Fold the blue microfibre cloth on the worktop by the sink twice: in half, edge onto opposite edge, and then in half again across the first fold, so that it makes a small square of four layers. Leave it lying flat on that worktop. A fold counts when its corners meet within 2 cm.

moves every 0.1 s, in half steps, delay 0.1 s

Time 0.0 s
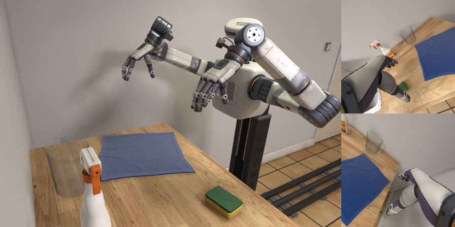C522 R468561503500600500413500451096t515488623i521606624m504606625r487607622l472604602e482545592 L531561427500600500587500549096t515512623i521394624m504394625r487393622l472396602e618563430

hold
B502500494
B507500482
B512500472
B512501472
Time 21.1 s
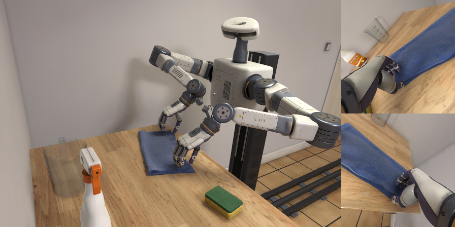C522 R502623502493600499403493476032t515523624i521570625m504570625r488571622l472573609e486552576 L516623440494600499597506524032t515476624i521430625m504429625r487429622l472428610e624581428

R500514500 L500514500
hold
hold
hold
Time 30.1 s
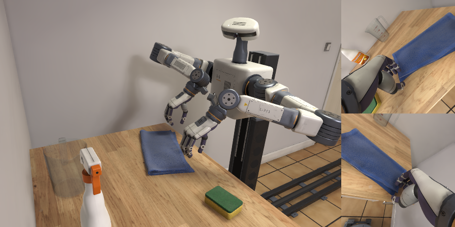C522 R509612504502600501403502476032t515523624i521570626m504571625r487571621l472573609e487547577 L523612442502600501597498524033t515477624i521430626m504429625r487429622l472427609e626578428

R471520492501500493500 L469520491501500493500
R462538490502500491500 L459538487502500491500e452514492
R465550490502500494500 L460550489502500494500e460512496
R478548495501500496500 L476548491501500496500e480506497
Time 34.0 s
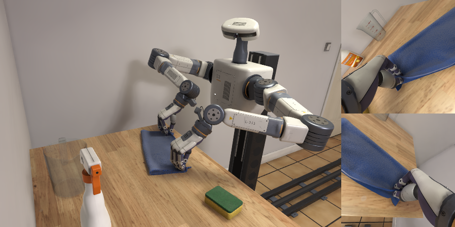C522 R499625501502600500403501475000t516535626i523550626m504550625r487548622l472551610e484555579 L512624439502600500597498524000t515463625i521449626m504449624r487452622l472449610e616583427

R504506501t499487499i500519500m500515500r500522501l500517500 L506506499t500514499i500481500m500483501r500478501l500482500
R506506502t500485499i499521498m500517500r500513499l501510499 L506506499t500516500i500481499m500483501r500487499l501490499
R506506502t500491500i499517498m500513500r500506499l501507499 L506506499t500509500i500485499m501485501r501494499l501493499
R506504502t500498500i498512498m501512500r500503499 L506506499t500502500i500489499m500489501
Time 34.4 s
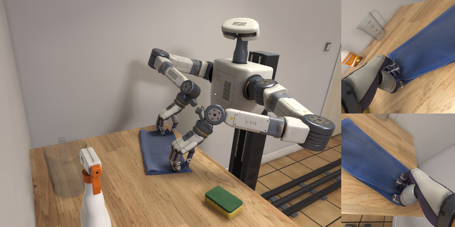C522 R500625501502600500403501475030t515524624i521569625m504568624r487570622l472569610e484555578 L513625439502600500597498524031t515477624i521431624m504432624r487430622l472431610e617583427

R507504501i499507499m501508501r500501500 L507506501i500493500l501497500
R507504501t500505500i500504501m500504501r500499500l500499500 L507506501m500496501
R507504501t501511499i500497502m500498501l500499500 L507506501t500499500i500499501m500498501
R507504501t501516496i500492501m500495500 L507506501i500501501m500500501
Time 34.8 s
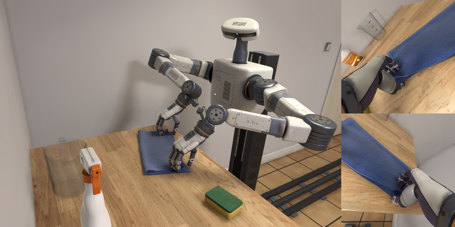C522 R501625502501600500403501476037t515525624i521578624m504576624r487571621l472572609e484555578 L515625439501600500597499524039t515477624i521423624m504424625r488429621l473427609e619582427

R507504501501500498500t501516496i500490500m500493500 L508506499i500503501m500502501
R507504501t501510497i500492499r500499500l500499500 L508506499i500505501m500503501
R507504501t500502500r500498500l500498500 L507506501i500505501m500504501
R503502500503500490500t500496501i500499500r500497500l500497500 L503506500503500490500i500505500m500504500
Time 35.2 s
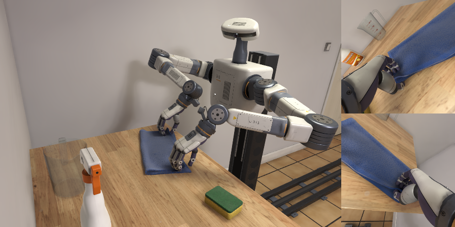C522 R502625502501600500403501476013t516541620i521569624m504569624r487569621l472571609e484555577 L516624439501600500597499524037t515477624i521426626m504425626r488429621l473427609e620582428

R498498499506500477500t499494503i500501501r500497500l500497500 L498502499506500477500i500504500m500504500
R496498499506500477500t499494502 L497502497506500474500i500504500m500503500
R496500499504500485500t499495502i500501501m500500501
R500502500r500498500l500498500 Lm500501501
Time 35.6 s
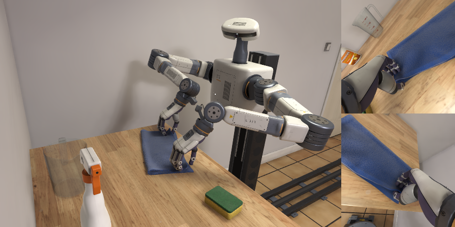C522 R502624502512599503404513476018t515535623i521569625m504568624r487566621l472568609e483556579 L516624439512599503596488524032t515477624i521430626m504430625r488429621l473427609e614582427

Rt500498501
L503506500
Lm500499500
Rt500502499i500499499m500499500r500499500l500499500 Lt500496501i500507500m500506500r500504500l500505500
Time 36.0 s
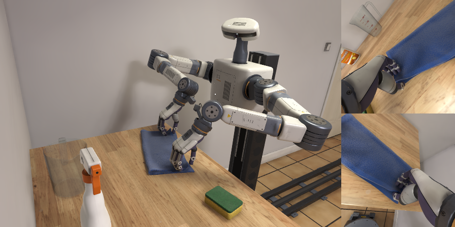C522 R502624502513599503404514476021t515533624i521569625m504568625r487565621l472566609e483557580 L516624439513599503596487524031t515477624i521432626m504431626r488429621l473427609e614583427

R497504500t501508498i500496499m500497500 L498506499500500500500t500496500
R494504498t501514496i500493499m500496499 L497506497500500503500t500495500i500507500m500505500r500504500l500505500
R491504498t501513496i500493499m500496499 L494506498t500494500i500507500m500505500r500504500l500505500
R494504498500500497500t501509497i500495499r500499500l500499500 L494506498i500506500m500505500r500504500l500505500
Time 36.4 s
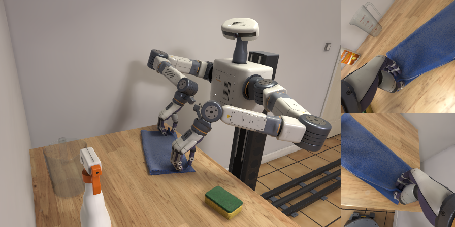C522 R501624502513599503404514476007t516542621i521564624m504564624r487564621l472566609e483557580 L515624439511599503596488524019t515473624i521439626m504438625r488433621l472433609e614583427

R494504498t501505498i500496499m500498500r500498500l500498500 L494506498501500496500t500495500i500507499m500505500r500504500l500505500
R491502498501500496500m500498500 L494504498t500495499i500507499m500505500r500504500l500506500
R491502498501500496500 L493504497502500494500t500495500i500506500m500504501r500504500l500506500
R491502498502500494500t500505498i500496499r500499501l500499500 L493504497502500494500t500495500i500505500m500504501r500504500l500506500
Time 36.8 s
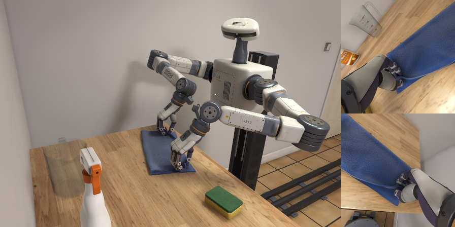C522 R500624502515599504404516476001t516545620i521562624m504561623r487561621l472564609e482557581 L514624439513599503596487524006t515466624i521447625m504445625r488438621l472440609e612583427

R493502497502500494500 L493502497501500493500t500496500i500505499m500504500r500504500l500506500
R491502498 L493502497501500493500t500494500i500504499m500505500r500504500l500506500
R494502498m500499500 L493502497t500493499m500505500r500505500l500506500
R496500499 L494502498501500496500t500493498i499504499m500501500r500511500l501505500
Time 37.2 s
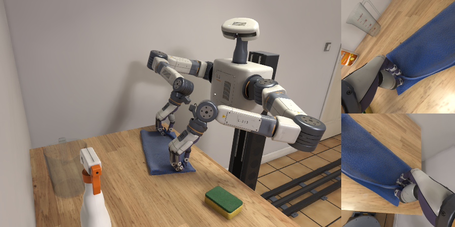C522 R499624501518598505405519476001t516545620i521562624m504560623r487560622l472563609e482558581 L513624439517598504596483523000t515465626i522450626m504450625r488443621l472447610e608583427

Rl500499500 Lt501485495i499509497m500503498r500509500
L498504499t502478492i498512495m500505497
Lt502478492i498513495
R498502499 Lt502478492
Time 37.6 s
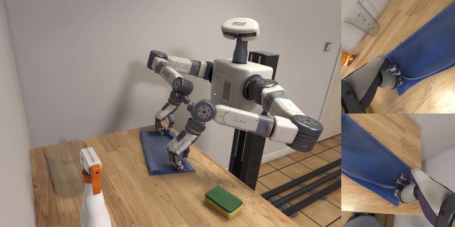C522 R499624501518598505405519476001t516545620i521562624m504560623r487560622l472562609e482558581 L512624438518598504595481523000t514464625i520450625m503452625r488453621l473451610e607583427

hold
hold
R496490499 L497490500
R493478499499500502500 L494478498500498503500
R488458498498500506500 L487458497499500507500
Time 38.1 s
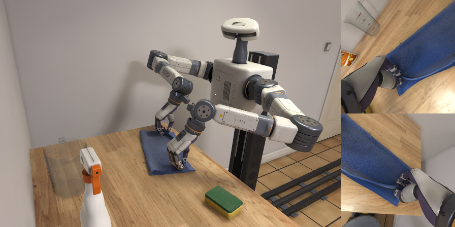C522 R498622501518598504405518476001t516545620i521562624m504560624r487560622l472562609e482557581 L512623438518598504595481524000t514464625i520450625m503452625r488453621l473451610e607583427

R487446497497500510500 L483444496497500510500
R484438495497500513500 L480438497497500513500
R479442494497500513500 L479442494497500513500
R481452492497500510500 L479452491498500512500
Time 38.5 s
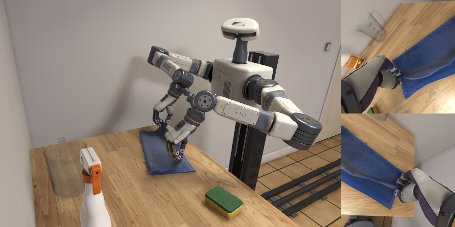C522 R495612500510599502404511476001t517546620i521562624m504560624r487560622l472562609e483551582 L508612437510599503596490524000t514464625i520450625m503452625r488453621l473451610e605581427

R488468493498500509500 L486468492498500509500
R506490499t500505498r500499500 L503490497
R523510503501500506500 L522508502498500506500
R541532507499500504500 L539532506
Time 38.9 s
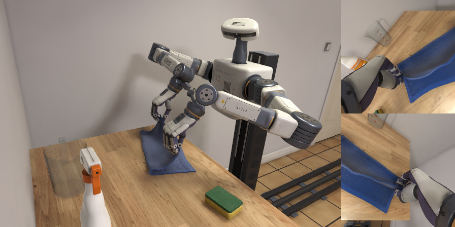C522 R495608500506600502403506476000t517546620i521562624m504560624r487560622l472562609e485548582 L507608437506600501597494524000t514464625i520450625m503451625r488453621l473451610e607581427

R548548508498500506500 L546546506499500504500
R545558508 L541558507
R532560508500500500500 L531560507
R519552505 L519552505501500498500
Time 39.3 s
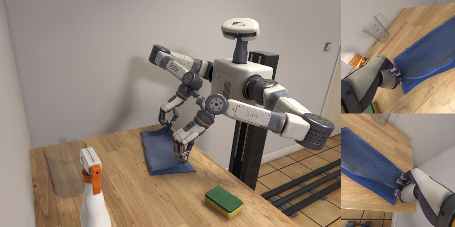C522 R503620501504600501403504476000t517546620i521562624m504560624r487560622l472562609e485552578 L516620438504600501597496524000t514464625i520450625m503451625r488453621l473451610e617582427

R509538502501500496500 L509540502
R503520500 L504522501500500497500
hold
L500500500
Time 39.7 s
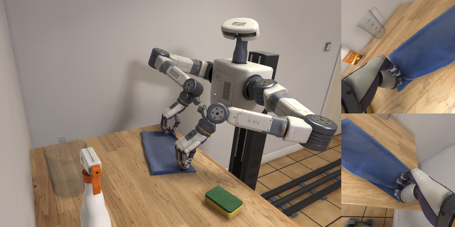C522 R504624501505600501403505476000t517546620i521562624m504560624r487560622l472562609e485555577 L516624438505600501597495524000t514464625i520450625m503451625r488453621l473451610e619583427

hold
hold
R502498501t500503499r500501500 L502498501t503481493i500510496m501502498r500498500l499498500
R504498501t499494502i500499500m500503501r500504500l500503500 L504496501t502492497i501499500m501494500r499491501l498491501
R506496502500500503500t499484503i500503501m500506501r500507500l500507500 L506496502500500503500t501505499i501487500m501487500r500484501l498484501
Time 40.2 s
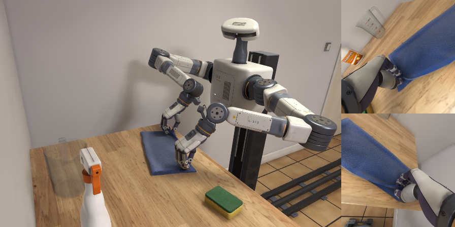C522 R504623502505600501403505476002t516545621i521562624m504561624r487561622l472563609e485554577 L517623438505600501597495524000t514464625i520450625m504450625r488450622l472448610e619583427

R509496502t499481503i500505501m500507501r500507500l501507500 L507496501t501509500m500483501r500481501l500483500
R509498502499500504500t499485502i500505501 L509498502499500504500t501511500i500482499m500486501r500488499
R513500503499500504500t499493501l500502500 L513500503499500504500t500507500i500489499m500493500r500494499l501494499
R519500505498500506500t500498501 L521502506498500506500i500495500l501497499
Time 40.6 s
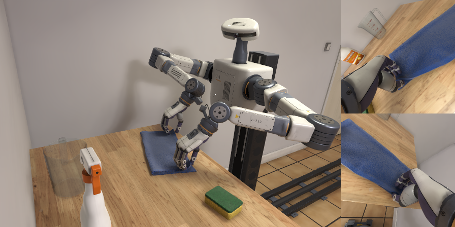C522 R506623502502600501403502476026t515526624i521567625m504567625r487568622l473570609e485554576 L519623439502600500597498524027t515474624i521432625m504433625r487433621l472431610e622582428

R531500507498500506500 L531500507499500504500
R541500510 L541500510500500503500
R545500511t500498500i500502500m500502500r500502500l500502500 L545500511t500502500i500499500m500498500r500498500l500498500
R545496511 L545498511l500498500
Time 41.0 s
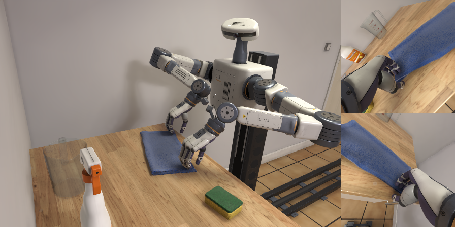C522 R514623504500600499403500476028t515525625i521568625m504569625r487569622l472571609e487553573 L526623441500600500597500524028t515475624i521432625m504432625r487431621l473429609e630579430

R542494511t500497500i500503500m500502500r500503500l500503500e509506482 L542494511t500502500i500498500m500497500r500497500l500497500
R537486509500500503500e505514484 L537484509499500504500i500498500
R528476507499500507500i500501500e507506485 L529474505498500509500t500501500
R515460504497500516500e514482486 L516460503496500515500
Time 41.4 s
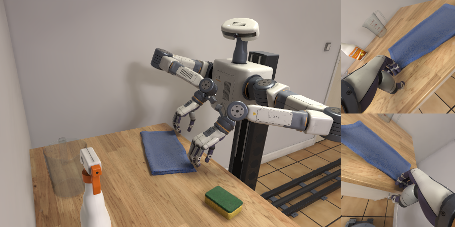C522 R520620506498600499403498476032t515523625i521570625m504570625r487571622l472573609e489554570 L532620442497600499597503524032t515476624i521430625m504430625r487429621l473427609e639575432

R502448501497500520500 L502452501495502519500
R480426502497500513500 L482446506497506513500
R459410506499500502500e504422549 L468448511499514502500
R439402512501500493500e499412578 L452454521501522493500
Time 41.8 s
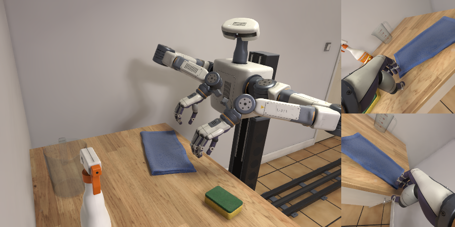C522 R517607506490599497404489476032t515523625i521570625m504570625r487571622l472573609e491544573 L530610443489599497597511520032t515476624i521430625m504429625r487429621l473427609e639575433

R429404518503502490500e492432583 L443462529499530489500e414518472
R427410521503502490500e483464581 L440468536499534489500
R426416522503502490500 L440472539499538489500
R431426522502500491500 L444480545500540487500
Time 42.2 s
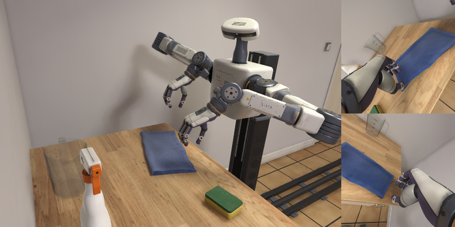C522 R503589510496600499403496477032t515523625i521570625m504570625r487571622l472573609e488534588 L519604449496600499600504499032t515476624i521430625m504429625r487429621l473427609e622578428

R441432519502500491500 L448484548499540489500
R458444517 L456492552499540492500
R470454515 L463496555498542496500
R482460513 L468500556500542497500
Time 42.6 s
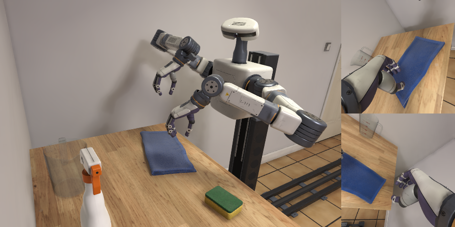C522 R494577514500600500403500477032t515523625i521570625m504570625r487571622l472573609e487532596 L509601461502600498595497468032t515476624i521430625m504429625r487429621l473427609e605580427

R484464513500502500500 L469500557501542498500
R486468512 L471502556501542498500
R486470512 L472502557500542497500
R487472510 L473504556500540497500
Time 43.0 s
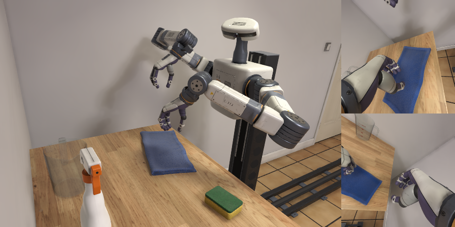C522 R491570516500600500403500478032t515523625i521570625m504570625r487571622l472573609e488530600 L504602472504600497582495443032t515476624i521430625m504429625r487429621l473427609e592581428

R490474510 L475504557500540497500
R490476510 L476504558498542499500e441502516
R491478508 L478506559498542499500e442498518
R491480508 L481506559500542500500e442502521
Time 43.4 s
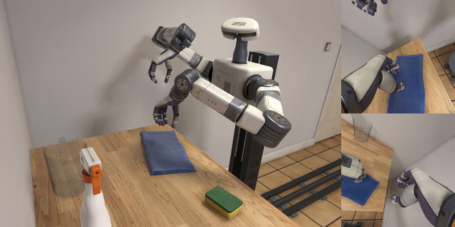C522 R489566517500600500403500478032t515523625i521570625m504570625r487571622l472573609e488529602 L500603481504600495565494424032t515476624i521430625m504429625r487429621l473427609e580582431

R492484507 L482508557501540498500
R495486503 L485512557498542499500
R496490502 L488514560498542499500
R497492503 L491514557500538500500
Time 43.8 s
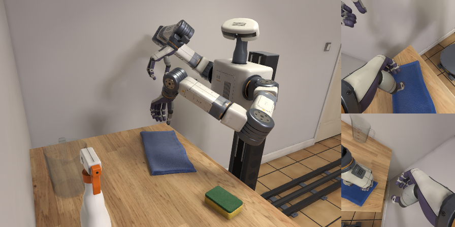C522 R488563518500600500403500478032t515523625i521570625m504570625r487571622l472573609e489529603 L496605492503600494542493409032t515476624i521430625m504429625r487429621l473427609e569583436

L494514552500534500500
L497512539500526500500
R500500500 L499508527500520500500
L499504514500510500500
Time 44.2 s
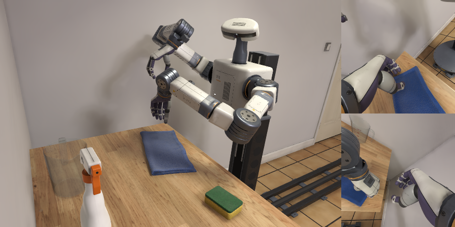C522 R488563519500600500403500478032t515523625i521570625m504570625r487571622l472573609e489529603 L495607501502600493523493403032t515476624i521430625m504429625r487429621l473427609e562585440

hold
hold
hold
L499518507500502500500
L496538515500506500500
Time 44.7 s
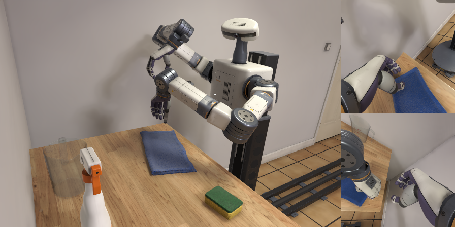C522 R488563519500600500403500478032t515523625i521570625m504570625r487571622l472573609e489529603 L495607502502600493522493403032t515476624i521430625m504429625r487429621l473427609e561586441

L495564519500506500500
L493576515500504500500e499532507
L497570510e506526502
L499552504500502500500
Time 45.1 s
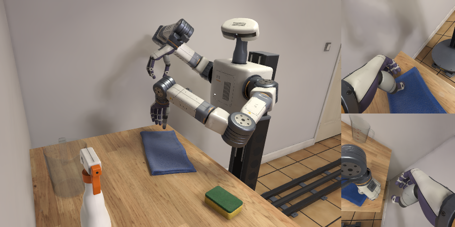C522 R487563519500600500403500478032t515523625i521570625m504570625r487571622l472573609e489528603 L494621505502600493518493402032t515476624i521430625m504429625r487429621l473427609e561591442

L502534501
L500524500
L498514499
hold
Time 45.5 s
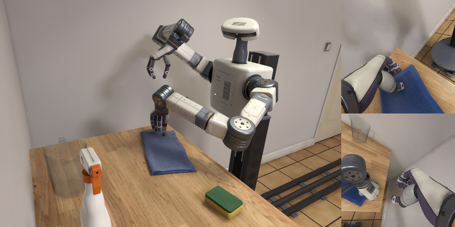C522 R488563519500600500403500478032t515523625i521570625m504570625r487571622l472573609e488528603 L494625505501600493518493402032t515477624i521430625m504429625r487429621l473427609e561593442

R498500499500502500500
hold
hold
L501508496t500496500i500504500m500505500r500505500l500505500
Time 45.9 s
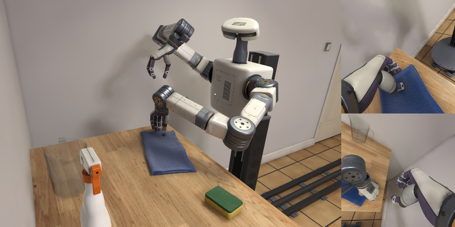C522 R488563519500600500402500479032t515523625i521570625m504570625r487571622l472573609e489528603 L494625505501600493518493402032t515477624i521430625m504429625r487429621l473427609e561594442

L501508493
L502508491t500496500m500505500r500505500l500505500
L502508491t500496500i500504500m500505500r500505500l500505500
L502508491i500504500m500505500r500505500l500505500
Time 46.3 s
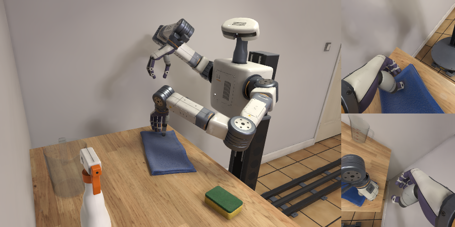C522 R488563519500600500402500479032t515523625i521570625m504570625r487571622l472573609e489528603 L494625504501600493518493402024t515473624i521433625m504435625r487434621l472432609e562593442

L500508490t500502500i500504500m500505500r500505500l500505500
L500508490i500505500m500505500r500505500l500505500
L500508490i500504500m500505500r500505500l500505500
L500508490i500505500m500505500r500505500l500505500
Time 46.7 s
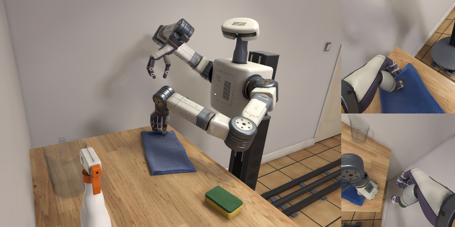C522 R488563519500600500402500479032t515523625i521570625m504570625r487571622l472573609e489528603 L494625503501600493518493402016t515471623i521438625m504441625r487440622l472439609e563594441

L500508490i500505500m500505500r500505500l500505500
Li500505500m500505500r500505500l500505500
Li500505500m500506500r500505500l500505500
L501506496i500506500m500506500r500506500l500505500
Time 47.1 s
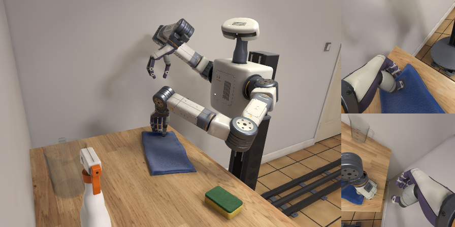C522 R488563519500600500402500479032t515523625i521570625m504570625r487571622l472573609e489528603 L495625502501600493518493402011t515471623i521444626m504447626r487447622l472446609e563594441

Lt500503501i500506499m500506499r500506500l501505500
Li500507499
Lt500499501i500504499m500502499
L500502497t501492499i499504498m500503498l500501500
